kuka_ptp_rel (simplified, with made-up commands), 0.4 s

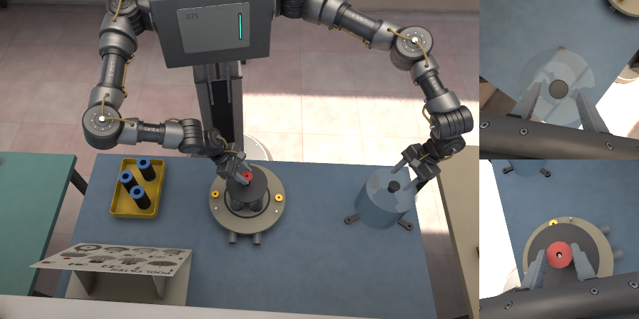R joints 82 16 -108 107 -37 -24 -80, 477 44 221, 21 54 -82, 93 -36 0, 38. L joints 90 51 -115 47 -65 36 -164, 577 541 244, 8 -33 -94, -97 -24 0, 57. Torso joints 884. Base. Camera 1050 -32 1319, -50 5 -86, 13 99 -2

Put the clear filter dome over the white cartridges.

R: PTP_REL {A1 -0.81, A2 -0.17, A3 -0.30, A4 -0.40, A5 0.55, A6 -0.49, A7 -0.70}
R: GRIP(27.8)
L: PTP_REL {A1 -6.63, A2 -2.14, A3 0.73, A4 -3.19, A5 5.71, A6 0.51, A7 1.04}
L: GRIP(45.5)
